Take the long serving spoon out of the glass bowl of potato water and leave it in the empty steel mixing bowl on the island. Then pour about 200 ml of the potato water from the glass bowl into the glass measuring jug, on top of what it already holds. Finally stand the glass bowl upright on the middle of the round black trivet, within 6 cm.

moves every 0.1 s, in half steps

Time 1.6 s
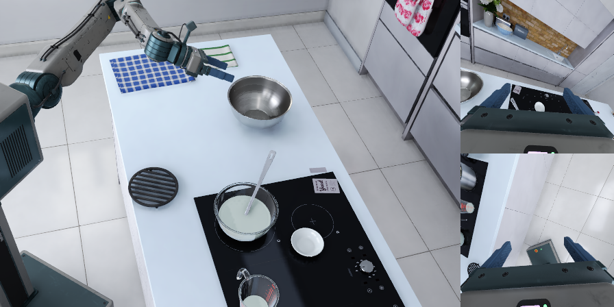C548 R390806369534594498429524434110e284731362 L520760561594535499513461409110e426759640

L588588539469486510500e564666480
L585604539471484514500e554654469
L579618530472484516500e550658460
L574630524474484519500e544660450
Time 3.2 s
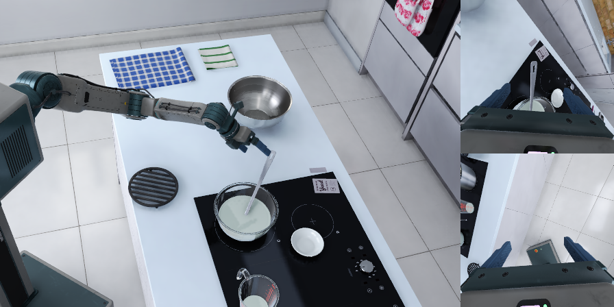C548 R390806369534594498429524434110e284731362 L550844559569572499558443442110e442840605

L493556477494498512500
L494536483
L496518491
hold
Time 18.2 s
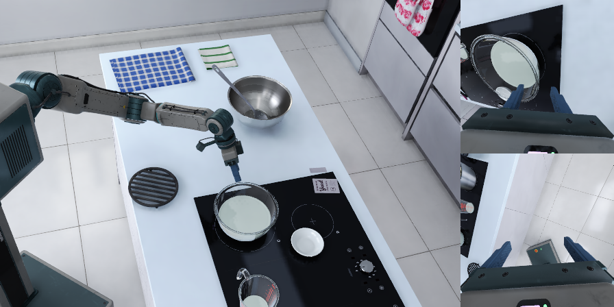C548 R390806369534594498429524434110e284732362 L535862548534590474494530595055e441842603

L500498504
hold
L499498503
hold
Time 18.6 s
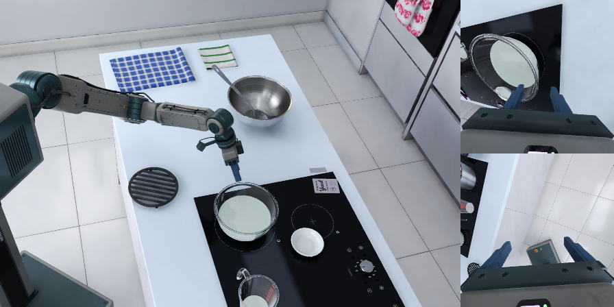C548 R390806369534594498429524434110e284732362 L535862549534590474494530595055e441842603

hold
L501506497500500500497
L504516494500500500493
L513534489
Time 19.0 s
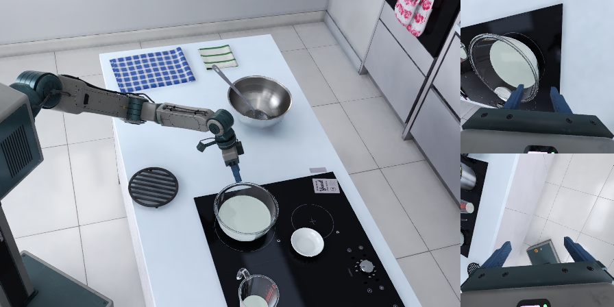C548 R390806369534594498429524434110e284732362 L536863548534590474494530595055e441843602

L521552483500500500490
L525568479
L527576478500500500497
L525572479
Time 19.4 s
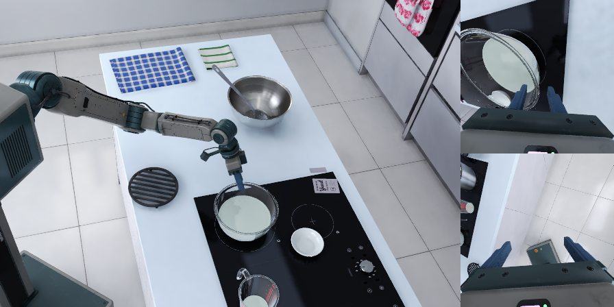C548 R390806369534594498429524434110e284732362 L540872545534590474494530595042e441848595

L522564481
L519554484
L514546489
L512534492
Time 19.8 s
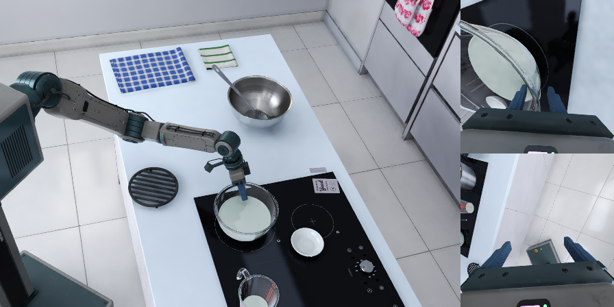C548 R390806369534594498429524434110e284732362 L543882542534590474494530595042e441852588

L508522494
hold
hold
hold
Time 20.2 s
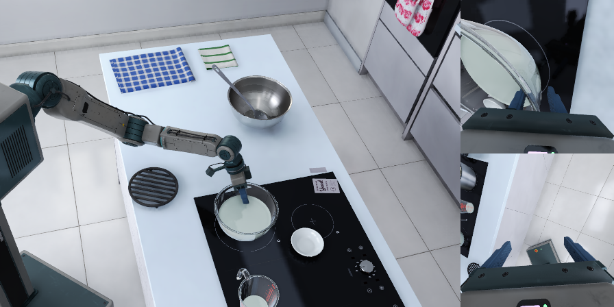C548 R390806369534594498429524434110e284732362 L544885541534590474494530595042e442852585

L499498503500498500460
L499498503500498500460
L498498501500500500460
hold
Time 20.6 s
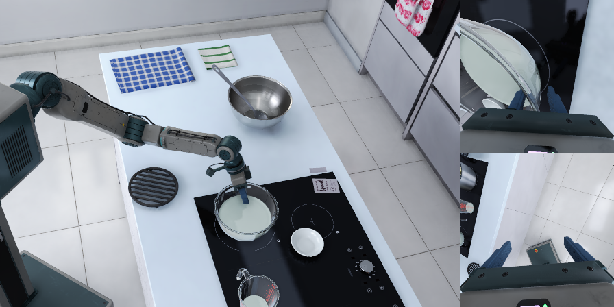C548 R390806369534594498429524434110e284732362 L544886542534590474493530595042e442852585

hold
L498496501500500500472
hold
L497496499497500499500
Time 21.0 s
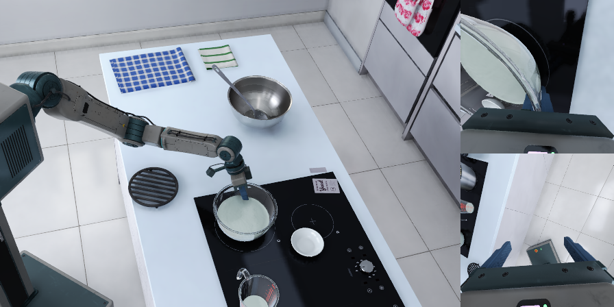C548 R390806369534594498429524434110e284732362 L545886542534591476493528596009e442853585

hold
hold
hold
hold
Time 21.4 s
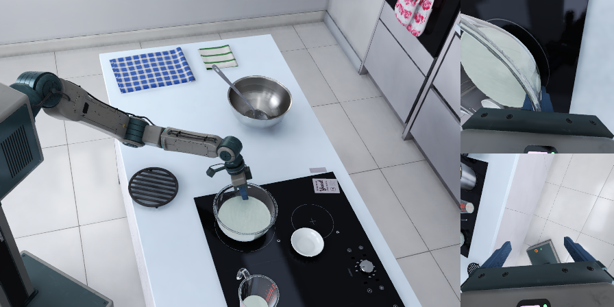C548 R390806369534594498429524434110e284732362 L545886542534591476493528596009e442853584

hold
L496496502
hold
hold
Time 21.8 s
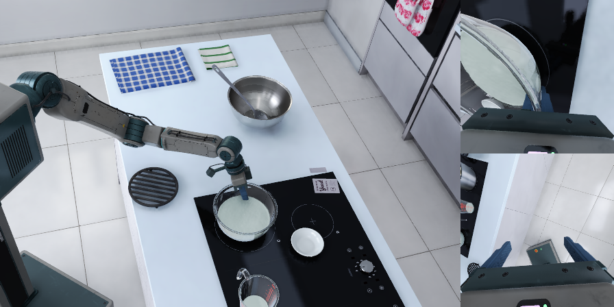C548 R390806369534594498429524434110e284732362 L545886542534591476493528596009e442853585

L496494502
L496492502497500499500
L497486504499500498500
L495478504502502499500
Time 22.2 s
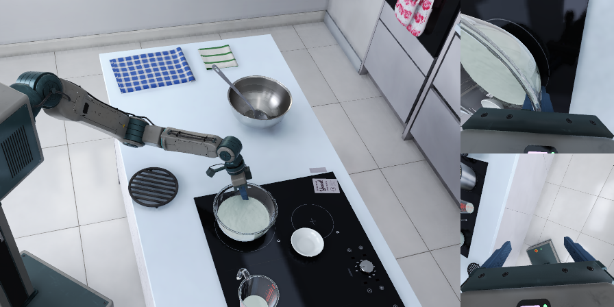C548 R390806369534594498429524434110e284732362 L545886542534591476493528596009e442853585

L497468504
L497454504499502498500
L497442499495500498500
L497430495
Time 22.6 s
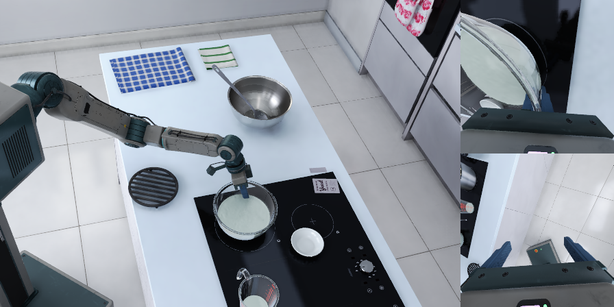C548 R391806370533594498429523433110e284732362 L545883543533592480494523597009e443852584

L495428494
L492424497
L492438497
L495452498
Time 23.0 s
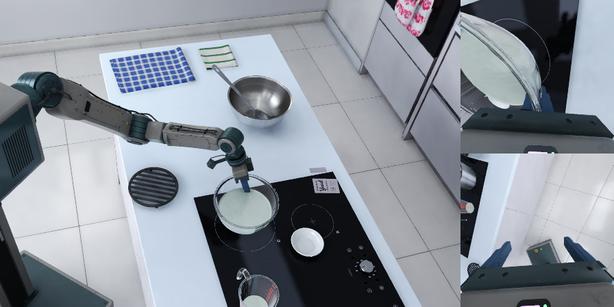C548 R391806370533594498429523434110e284732362 L545873542534592480494524597009e445849586

hold
hold
L495482498
L495482498487500500500
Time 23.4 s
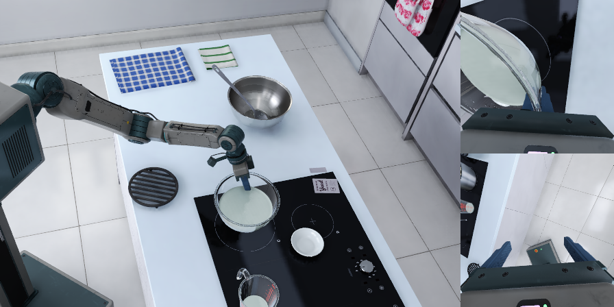C548 R391806370533594498429523434110e284732362 L545871542534592480493524597009e446849586

L495482498484500499500
L493484499484500499500
L493486499
hold
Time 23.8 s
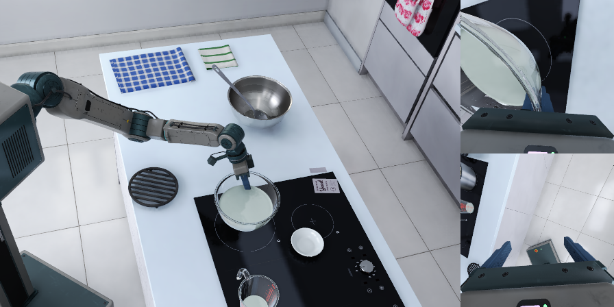C548 R391806370533594498429523434110e284732362 L545871543534591477493527596009e445848587

L494486496488500499500
hold
hold
hold
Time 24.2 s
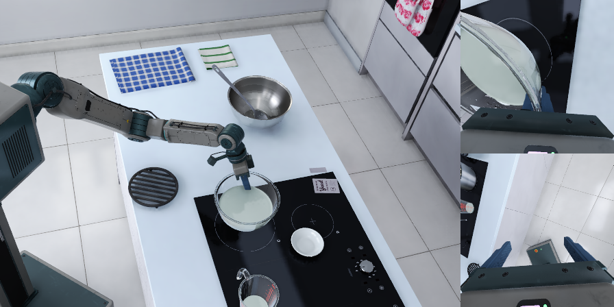C548 R391806370533594498429523434110e284732362 L545871542534591476493527596009e445848587

L497482495489502501500
L501478488491504500500
L510472475494508501500
L520464464496510500500
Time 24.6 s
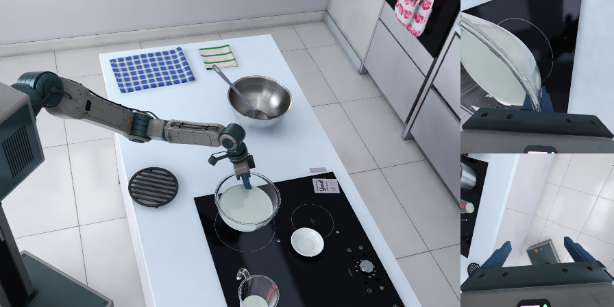C548 R391806370533594497429523434110e284732362 L545871542534591476495527596009e447848585

L533458449498514501500
L544450434502516499500
L554444423504520498500
L562438412505524497500
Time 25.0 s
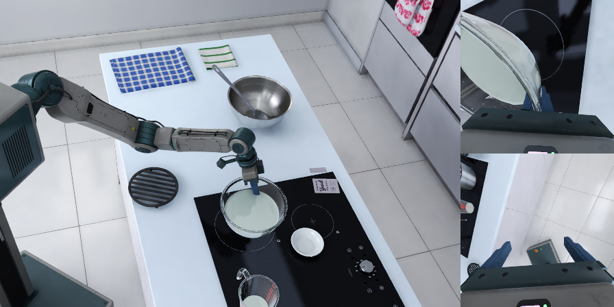C548 R391806370533594497429523434110e284732362 L552867534531592478502522597009e455846571

L566432408505526497500
L569430404505526496500
L567430405505524496500
L564432407506524495500
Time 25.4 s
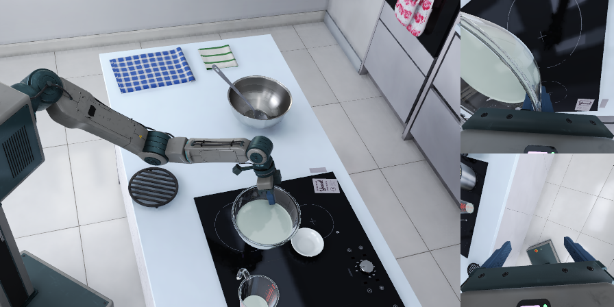C548 R391807369533594498429523434110e284732362 L565858519530594483517513598009e465836552

L552436410507522497500
L539442415509520496500
L524452422509514496500
L512460428509510496500
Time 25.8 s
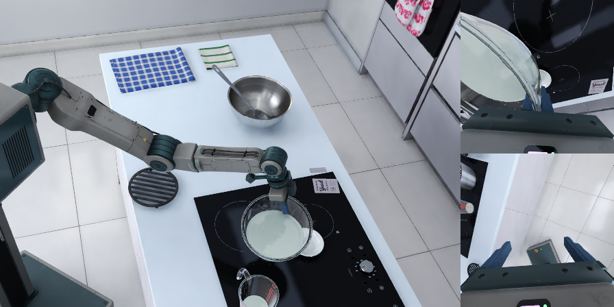C548 R391807369533594498429523434110e283733362 L574851505532594489528502596009e471823536

L496468437509506496500
L487474446507504497500
L481478456505502497500
L482480467504502498500
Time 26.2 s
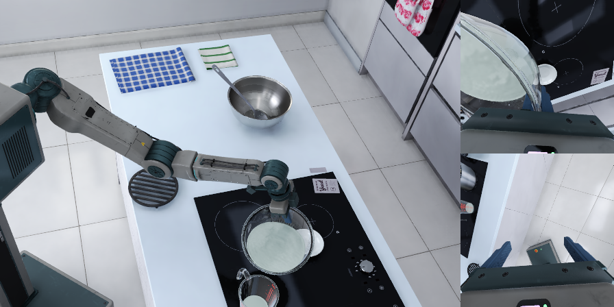C548 R391807369533594498429523434110e283733362 L575849497535594496530493595009e471820526

L483480475499502498500
L485482483496500502500
hold
L489486496493500503500
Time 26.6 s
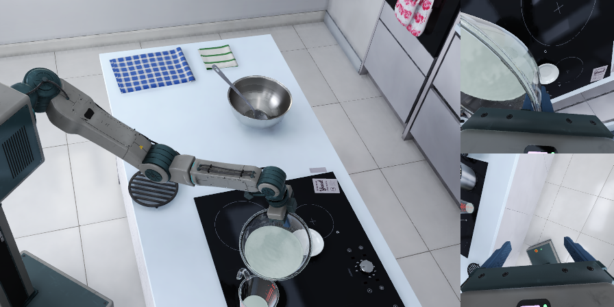C548 R391807369533594498429524434110e283733362 L573849492536593501530487595009e470820523

hold
hold
hold
hold
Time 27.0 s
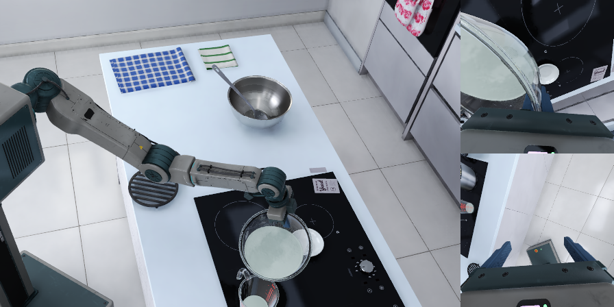C548 R391807369533594498429523434110e283733362 L573849492536593501530487594009e470820523

L491484500493500503500
L488482499
L487480500
L488482499491500504500
